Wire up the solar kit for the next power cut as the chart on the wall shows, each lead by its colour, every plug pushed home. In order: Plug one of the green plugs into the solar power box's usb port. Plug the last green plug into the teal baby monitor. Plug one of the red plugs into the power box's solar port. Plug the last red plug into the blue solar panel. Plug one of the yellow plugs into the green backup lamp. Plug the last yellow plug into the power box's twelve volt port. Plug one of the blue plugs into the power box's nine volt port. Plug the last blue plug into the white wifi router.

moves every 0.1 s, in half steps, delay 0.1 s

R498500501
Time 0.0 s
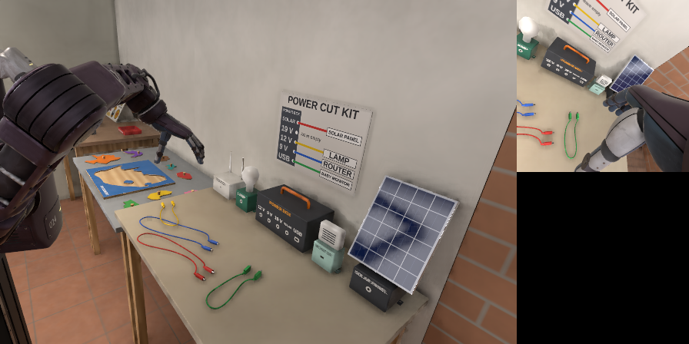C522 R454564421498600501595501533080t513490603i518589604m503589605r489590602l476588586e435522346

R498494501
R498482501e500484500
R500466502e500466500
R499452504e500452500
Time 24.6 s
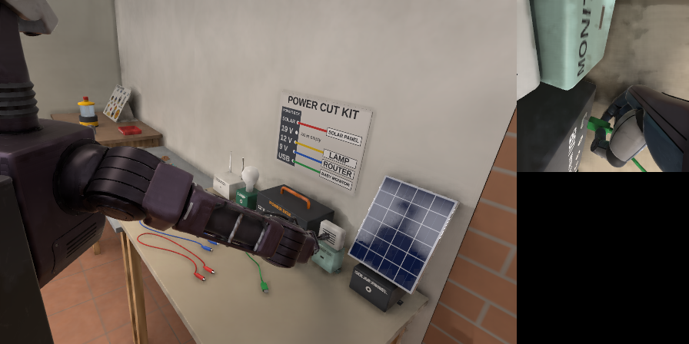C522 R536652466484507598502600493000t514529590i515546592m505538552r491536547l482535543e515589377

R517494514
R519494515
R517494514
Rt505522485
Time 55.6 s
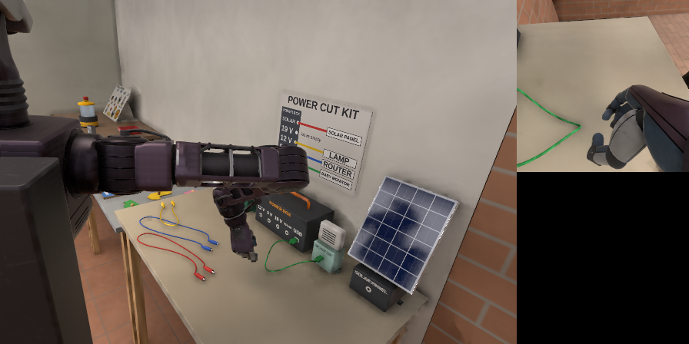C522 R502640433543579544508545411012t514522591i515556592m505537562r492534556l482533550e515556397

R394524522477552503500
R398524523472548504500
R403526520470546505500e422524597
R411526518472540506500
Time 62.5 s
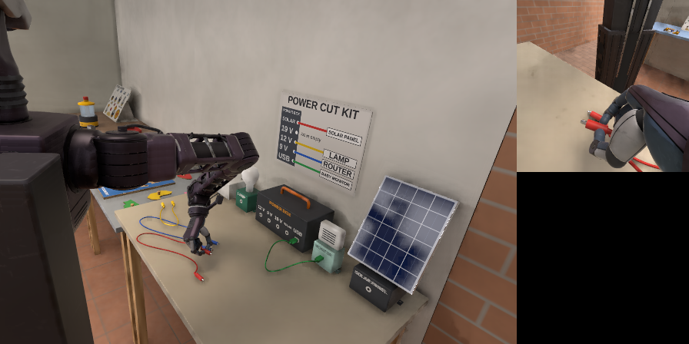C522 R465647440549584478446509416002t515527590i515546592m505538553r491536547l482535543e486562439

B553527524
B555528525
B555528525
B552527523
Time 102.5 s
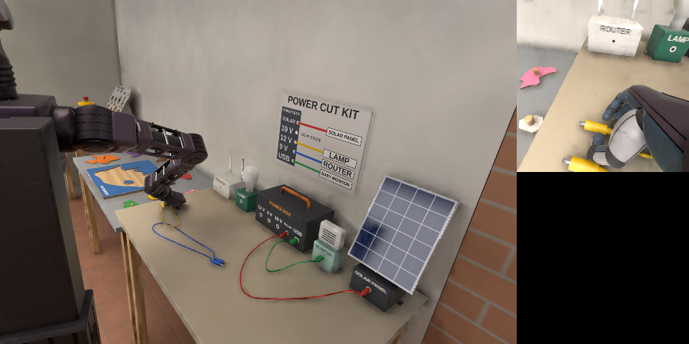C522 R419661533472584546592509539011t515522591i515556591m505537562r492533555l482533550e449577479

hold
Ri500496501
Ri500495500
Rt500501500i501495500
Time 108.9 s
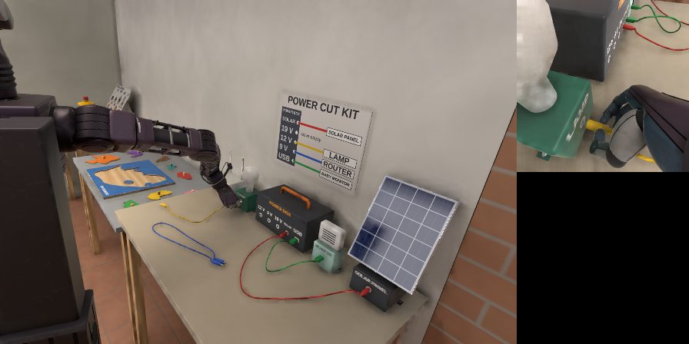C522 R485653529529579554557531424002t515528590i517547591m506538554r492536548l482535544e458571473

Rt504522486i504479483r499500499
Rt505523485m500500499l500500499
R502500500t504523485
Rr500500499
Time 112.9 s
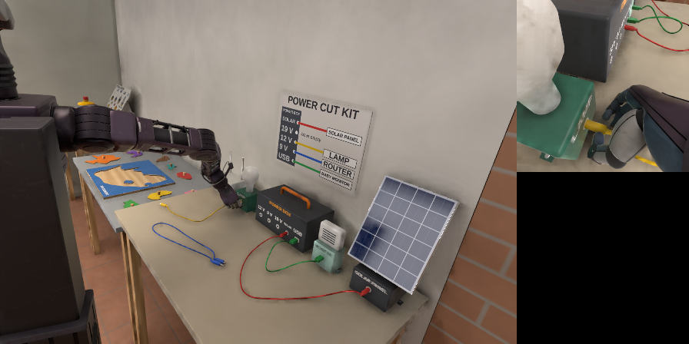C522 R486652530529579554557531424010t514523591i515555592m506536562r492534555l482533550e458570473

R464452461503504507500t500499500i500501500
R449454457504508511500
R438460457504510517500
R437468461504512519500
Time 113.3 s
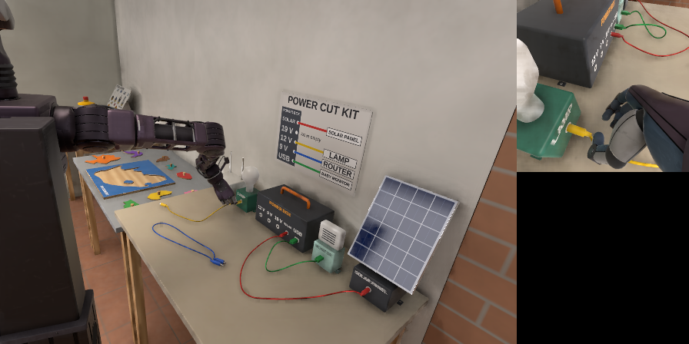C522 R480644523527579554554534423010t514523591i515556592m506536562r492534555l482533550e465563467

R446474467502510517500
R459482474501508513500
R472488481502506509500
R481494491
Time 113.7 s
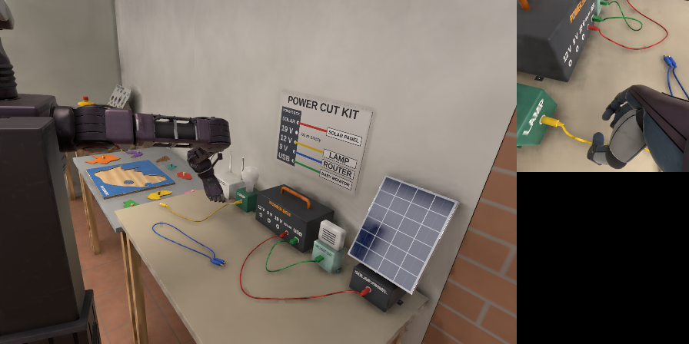C522 R469639516522581554545541420011t514523591i515556592m506536562r492534555l482533550e469558462

hold
hold
hold
hold
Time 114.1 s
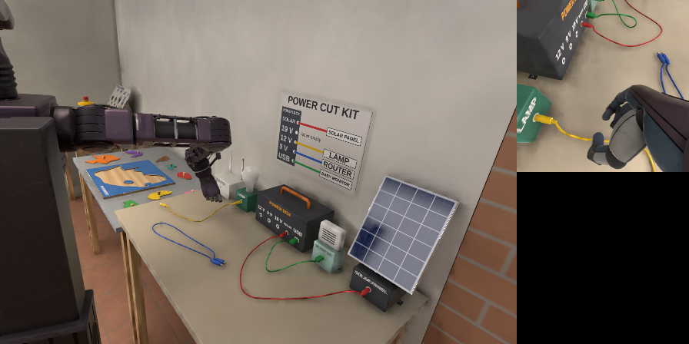C522 R467638515521581555542543420011t514523591i515556592m506536562r492534555l482533550e470558461

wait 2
R498498501 B499500500
R495498503 B497499500
R493498504 B496498500
R492500506 B495498500
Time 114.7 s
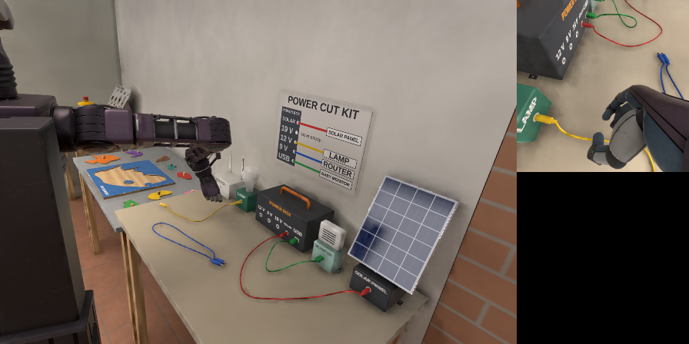C522 R467638515521581554543543420011t514523591i515556592m506536562r492534555l482533550e470558461

R489500510 B494498500
R487498513 B492498500
R486498515 B491497500
R486498515 B491497500
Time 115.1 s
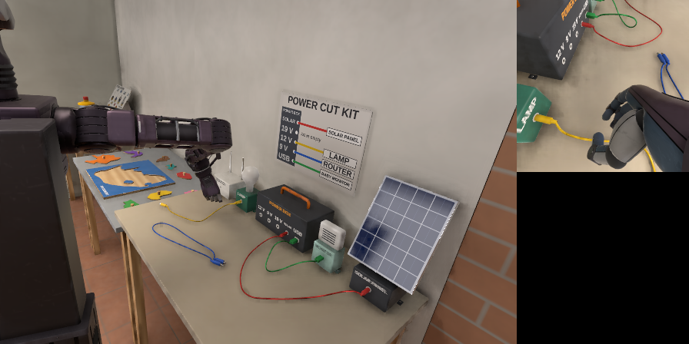C522 R467638515521581554542542420011t514523591i515556592m506536562r492534555l482533550e471559461

R483500519 B490497500
R481500520 B488496500
R480498522 B487496500
R480498522 B487495500
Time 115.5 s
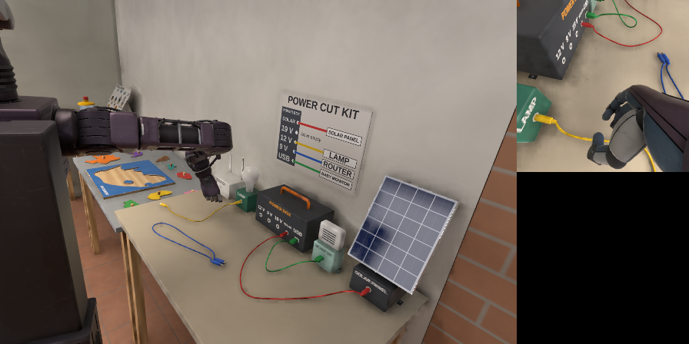C522 R467638515521581554542542420011t514523591i515556592m506536562r492534555l482533550e471561460

R480498524 B486495500
R477500527 B485495500
R477498527 B485495500
R475498527500500500500e478504526 B485495500
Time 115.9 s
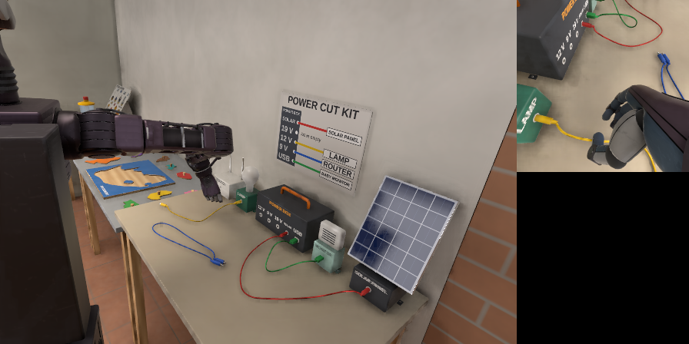C522 R468638515521581554542542420011t514523591i515556592m506536562r492534555l482533550e472563459

R475498527 B484495500
R477498529 B484495500
R477498527e475500527 B484495500
R475500529 B484495500
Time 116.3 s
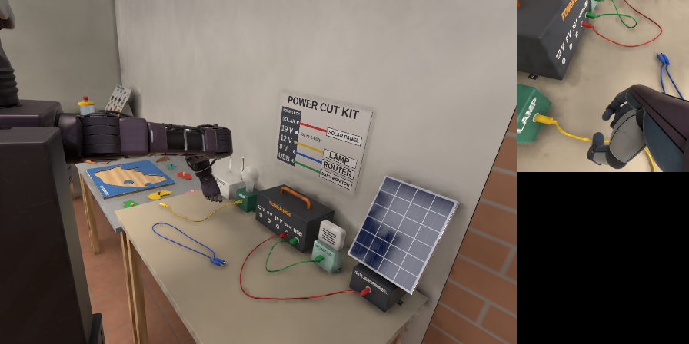C522 R467638515521581554542542420011t514523591i515556592m506536562r492534555l482533550e471564458

R475498529 B483494500
R475498527 B484494500
R477498527 B484495500
R477500527e469500526 B484495499
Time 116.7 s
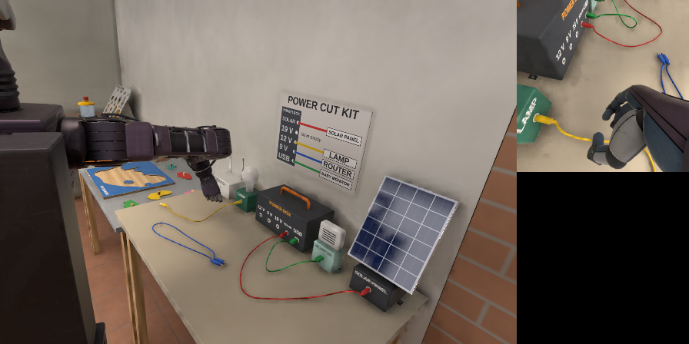C522 R467638515521581554542542420011t514523591i515556592m506536562r492534555l482533550e471564458

R477498527 B485495499
R478496526 B486495500
R480498524 B487496500
R480498522 B487496500
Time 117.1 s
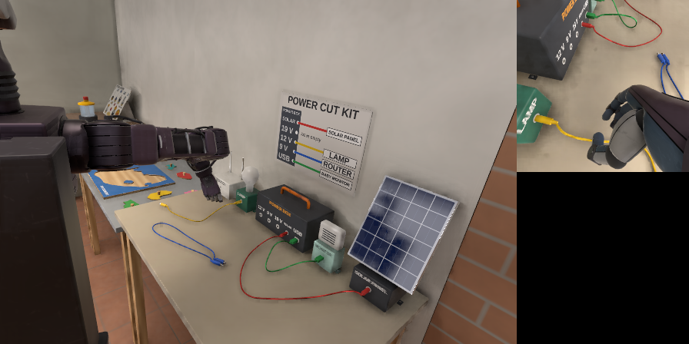C522 R467638516521581554542542420011t514523591i515556592m506536562r492534555l482533550e469565457

R481498520 B488496500
R481498518 B489496500
R484500517 B490497500
R486500515 B491497500
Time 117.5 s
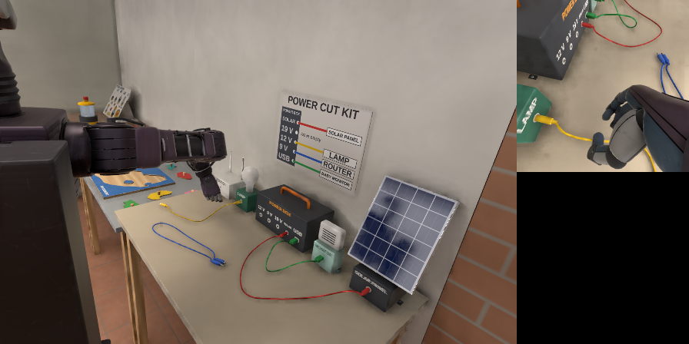C522 R468638516521581554542542420011t514523591i515556592m506536562r492534555l482533550e467566456

R487498513 B492497500
R489498512 B493498500
R491498510 B494498500
R492498506 B495498500
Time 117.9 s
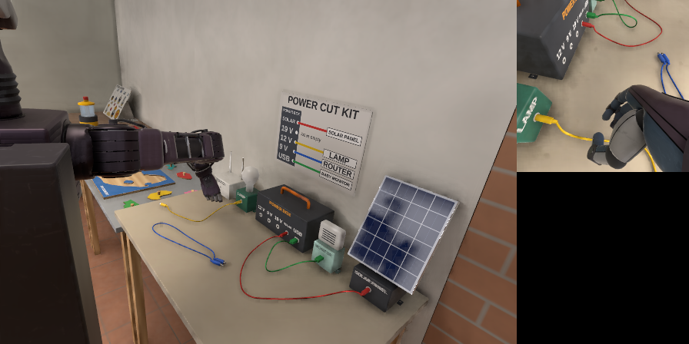C522 R468638516521581554542542420011t514523591i515556592m506536562r492534555l482533550e465567455

R493498504
B498500500
hold
hold
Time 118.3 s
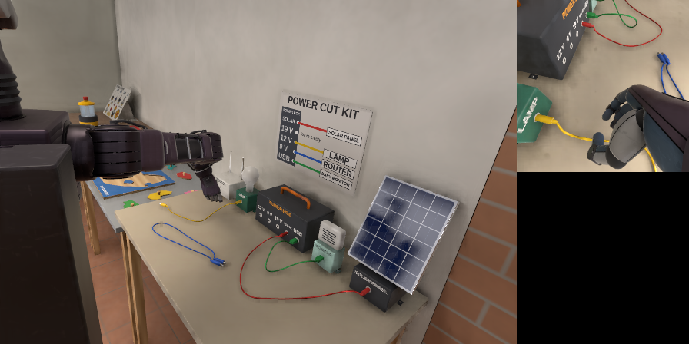C522 R468638516521581554542542420011t514523591i515556592m506536562r492534555l482533550e465567454

hold
hold
R494498499500494498500
R488498499499488498500
R480498499499478496500e499486504
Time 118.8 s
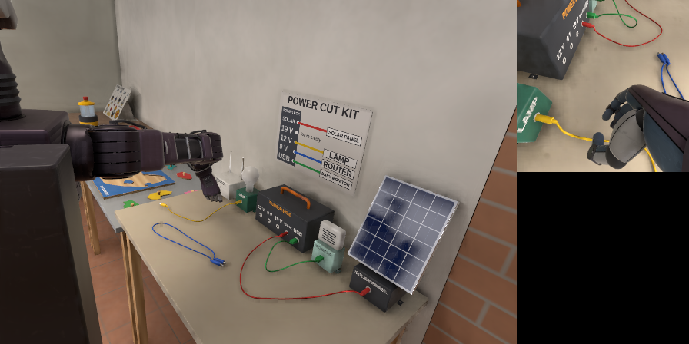C522 R467638516521581554543542420011t514523591i515556592m506536562r492534555l482533550e465567454

R475498500497470495500
R469498501497462493500e499476506
R462498503496454491500e496474507
R456498504496446491500
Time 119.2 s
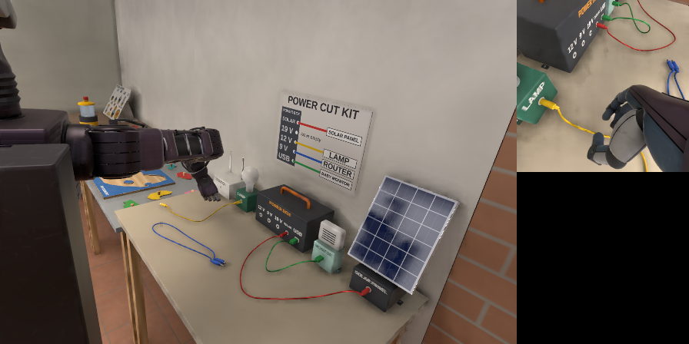C522 R463638516513582556559539429011t514523591i515556592m506536562r492534555l482533550e464564455

R452498503496442489500
R452498503496442489500
R452498505496442489500
R449500506496440489500
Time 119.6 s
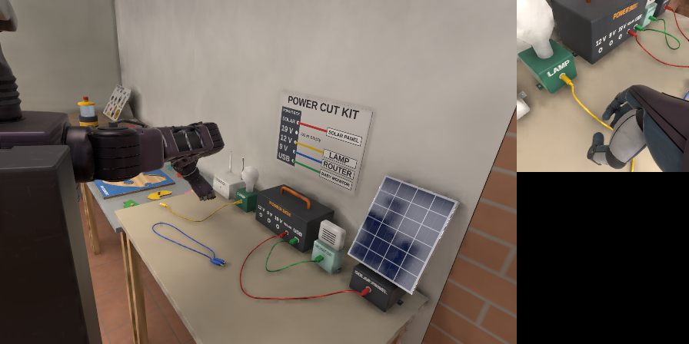C522 R454638517498582557583533455011t514523591i515556592m506536562r492534555l482533550e464561456

R449504506498440489500
R449508506500440490500
R449510506500440490500
R451514507503440488500
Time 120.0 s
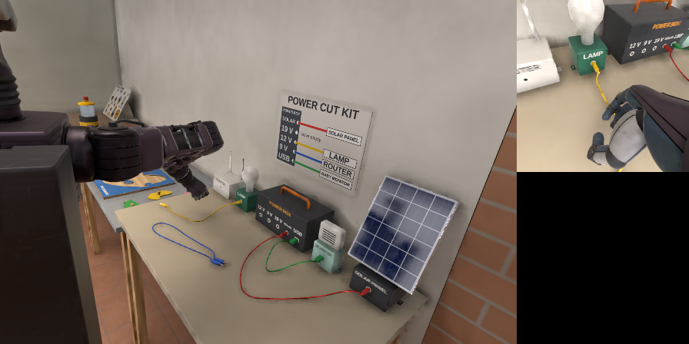C522 R445639519482584551596525492011t514523591i515556592m506536562r492534555l482533550e464561456

R451516507505440489500
R449520506506442491500
R449522506506442491500
R449522506508442492500
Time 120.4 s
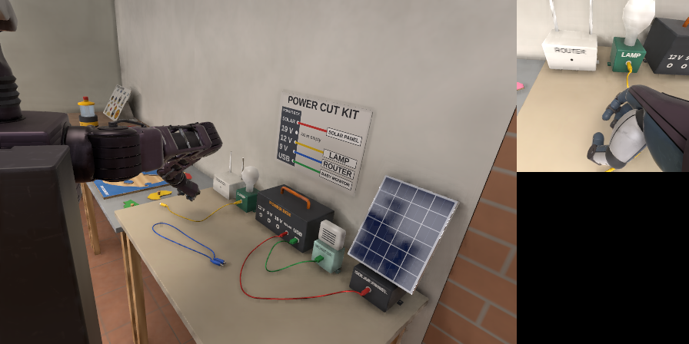C522 R435643520469585543593518531011t514523591i515556592m506536562r492534555l482533550e462562456

R451522507508440492500
R453520507508444492500
R457520506506450491500
R464516504506458493500
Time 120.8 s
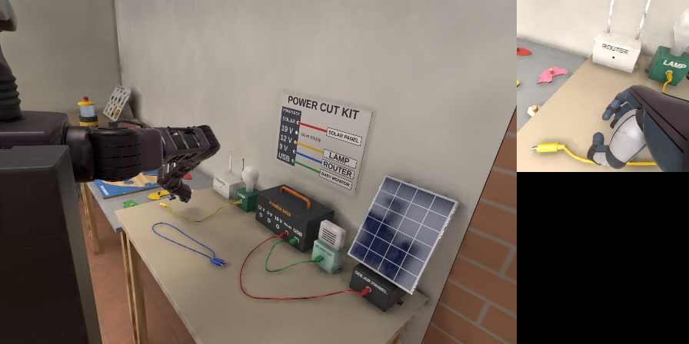C522 R426647522459585533575511566011t514523591i515556592m506536562r492534555l482533550e460565457

R472512504505466495500
R479508501505474497500
R485504501502482499500
R492502500
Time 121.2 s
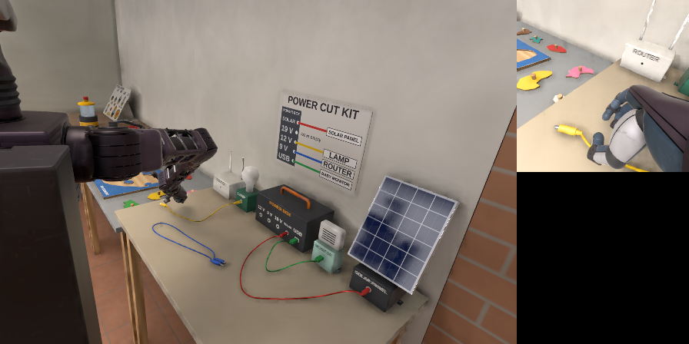C522 R420650523455586525557505582011t514523591i515556592m506536562r492534555l482533550e459567457

hold
hold
hold
R491504504502498500500
R481512512
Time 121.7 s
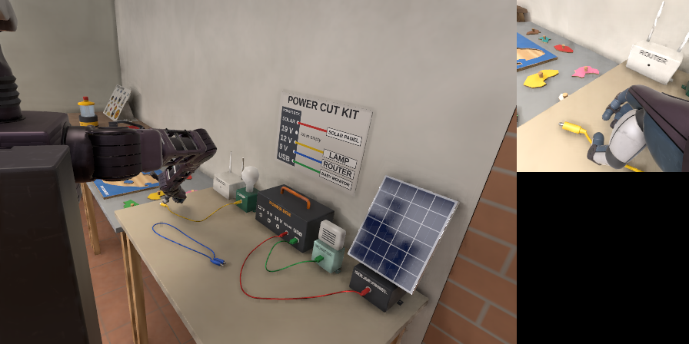C522 R419651524455586523553505584011t514523591i515556592m506536562r492534555l482533550e458567457

R469520519504498501500
R466524523504498501500
R469530519
R478532515502498499500
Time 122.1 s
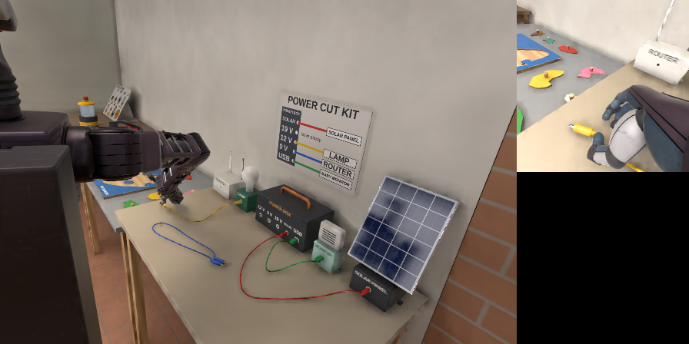C522 R414654527454585524552504585011t514523591i515556592m506536562r492534555l482533550e452572458

R486530509
R491524504
R494514499
hold
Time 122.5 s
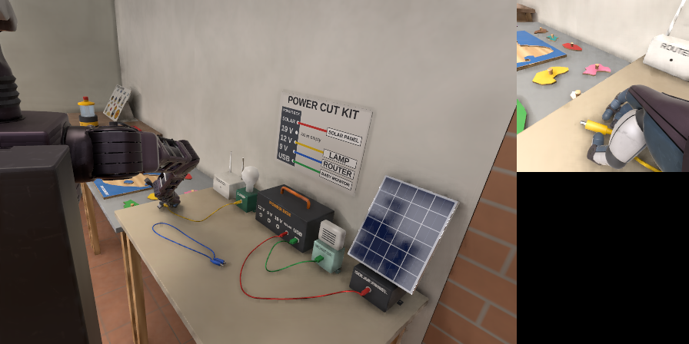C522 R411660530454585524551503586011t514523591i515556592m506536562r492534555l482533550e445578458

hold
Ri499501500
hold
Rt500505500i500496500
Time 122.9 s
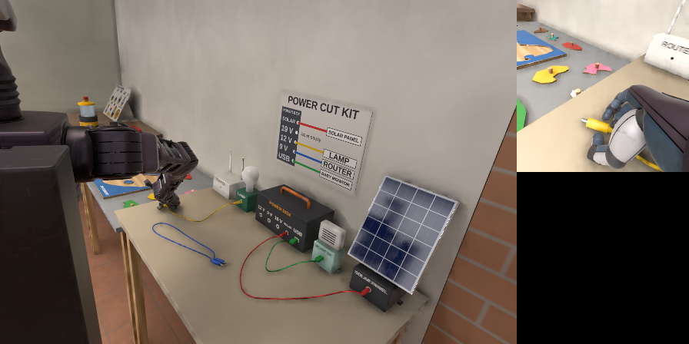C522 R411661530454585525551503586011t514523591i515556591m506536562r492534555l482533550e445578457

hold
hold
Ri500495500
hold
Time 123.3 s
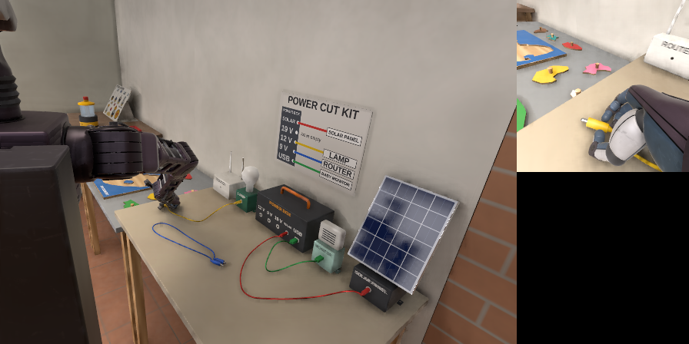C522 R411661530454585525551503586005t514527591i515553591m506536562r492534555l482533550e445578457

Rt500501500i500495500
Rt500497500i500497500
Rt500500499i500498499l501500499
Rt501503498i501497498m500500498r500500498l501500498
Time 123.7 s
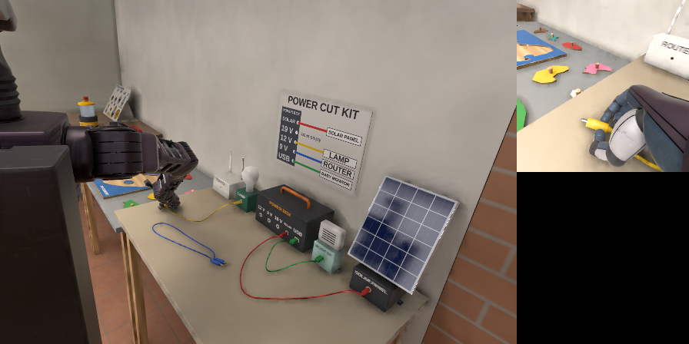C522 R411661530454585525551503586003t514527591i515549592m506536562r492534555l482533550e445578457

Rt501507497i501496497m500500497
Rr500500497l501500498
Rt500504499i500496499m500500497l501500498
R498490500t500502500i500498500m500500497r500500498l500500498
